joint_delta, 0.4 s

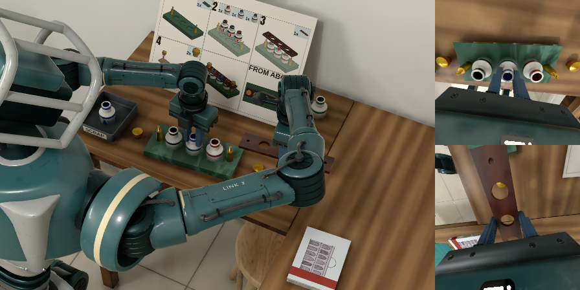R joints 98 45 -109 79 98 -78 -69, 539 -295 107, 0 0 -100, 98 20 0, 45. L joints 73 -2 -80 66 70 -93 66, 488 -66 65, 0 0 -100, 0 -100 0, 23. Torso joints 358. Base. Camera -505 -719 1412, 56 33 -76, 52 -85 2

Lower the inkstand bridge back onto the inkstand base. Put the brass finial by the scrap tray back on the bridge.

R500500500500500500500494 L500499501499501498499515 B500500500
